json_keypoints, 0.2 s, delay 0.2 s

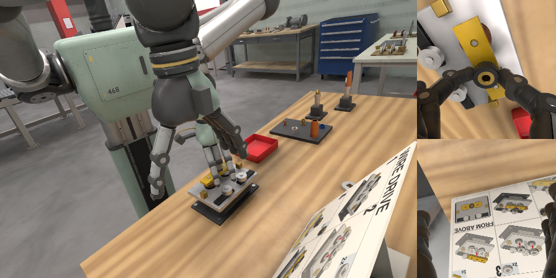R 627 -69 296, 0 0 -100, 0 100 0, 126, tips 0 -75 145, 23 74 147, 0 74 147, -23 74 147. L 422 87 118, 0 0 -100, -95 31 0, 22, tips 0 20 144, 23 -79 144, 0 -19 146, -23 -80 145. Base. Camera 897 -206 497, -76 46 -46, 58 79 -17
{"right": {"points": [627.3, -68.7, 416.3, 627.1, -142.1, 296.4, 627.1, 4.0, 296.1], "thumb": [0.0, -75.3, 145.1], "index": [23.0, 73.6, 146.7], "middle": [0.0, 73.6, 146.7], "ring": [-23.0, 73.6, 146.7]}, "left": {"points": [422.5, 86.9, 237.5, 402.5, 93.3, 117.5, 442.3, 80.4, 117.5], "thumb": [0.0, 20.1, 144.3], "index": [23.0, -78.6, 144.5], "middle": [0.0, -19.4, 145.9], "ring": [-23.0, -79.5, 144.8]}, "base": [0.0, 0.0, 0.000]}

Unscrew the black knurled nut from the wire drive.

{"right": {"points": [627.1, -69.0, 416.2, 626.9, -142.3, 296.4, 627.0, 3.8, 296.1]}, "left": {"points": [423.2, 86.3, 239.9, 403.4, 92.9, 119.9, 442.7, 80.0, 119.9], "thumb": [0.0, 21.2, 144.4], "index": [23.0, -78.2, 144.6], "middle": [0.0, -20.0, 146.5], "ring": [-23.0, -79.1, 145.0]}}
